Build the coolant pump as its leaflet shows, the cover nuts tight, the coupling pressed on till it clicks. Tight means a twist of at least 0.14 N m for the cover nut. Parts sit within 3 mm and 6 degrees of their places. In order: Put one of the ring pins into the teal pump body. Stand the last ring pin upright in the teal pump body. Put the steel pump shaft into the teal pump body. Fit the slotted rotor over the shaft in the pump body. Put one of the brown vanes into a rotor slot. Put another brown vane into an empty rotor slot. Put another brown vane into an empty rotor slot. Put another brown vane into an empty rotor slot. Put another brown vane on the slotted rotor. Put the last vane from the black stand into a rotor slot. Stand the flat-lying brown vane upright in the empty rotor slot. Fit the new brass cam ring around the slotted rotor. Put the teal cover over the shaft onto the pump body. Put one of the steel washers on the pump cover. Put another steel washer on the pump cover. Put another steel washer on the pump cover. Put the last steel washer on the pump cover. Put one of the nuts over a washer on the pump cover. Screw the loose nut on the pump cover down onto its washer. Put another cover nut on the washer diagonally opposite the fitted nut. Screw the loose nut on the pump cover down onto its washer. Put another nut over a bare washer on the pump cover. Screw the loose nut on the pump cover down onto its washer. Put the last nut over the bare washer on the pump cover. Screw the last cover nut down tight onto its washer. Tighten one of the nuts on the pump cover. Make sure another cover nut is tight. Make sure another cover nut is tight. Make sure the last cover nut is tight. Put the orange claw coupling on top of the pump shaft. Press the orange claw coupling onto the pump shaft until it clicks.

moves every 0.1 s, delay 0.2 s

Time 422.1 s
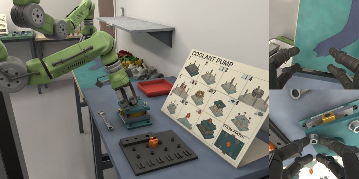C523 R496599452538593500500500600014t519485646i518515646m482511644r482489644e405555416 L431579610500600500586500551055t519535646i518464646m482465647r482535646e402539542

Rt500503501i500497501m500499502r500500502
hold
Rt500505500i500495500m500495500r500504500
Rt500505500i500495500m500495500r500505500
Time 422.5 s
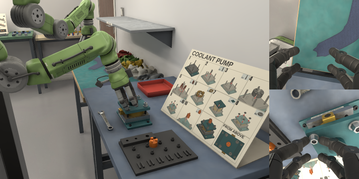C523 R496598451538593500500500600013t519486647i518515647m482514647r482486646e405555416 L431579610500600500586500551055t519535646i518464646m482465647r482535646e402539542

Rt500501500i500499500m500495500
R499500499500501500500m500495500r500505500
R499500498500506500500i500500499m500495500r500505500
R499500498500511500500m500496500r500505500
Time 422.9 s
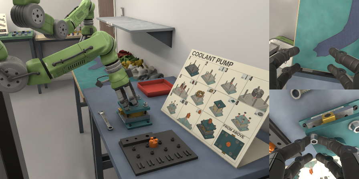C523 R496598451538593500500500600011t519487648i518514647m482509647r482490646e405555416 L431579610500600500586500551055t519535646i518464646m482465647r482535646e402539542

R499500498500514500500t500508497i500489496m500492496r500507496
R499499498500514500500t500519491i500473487m500476485r500523486
R499499498500514500500t500529483i500461475m500463473r500535474
R499499498500514500500t500531481i500459472m500462470r500538471
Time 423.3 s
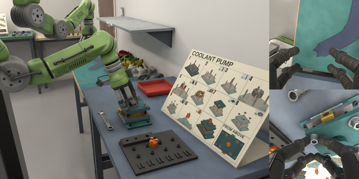C523 R496599451537593494515500599009t519488647i518513646m482506647r482494646e407555417 L431579610500600500586500551055t519535646i518464646m482465647r482535646e402539542

R498499498500514500500
R499499498500513500500r500537472
R499499498500509500500i500459472
hold
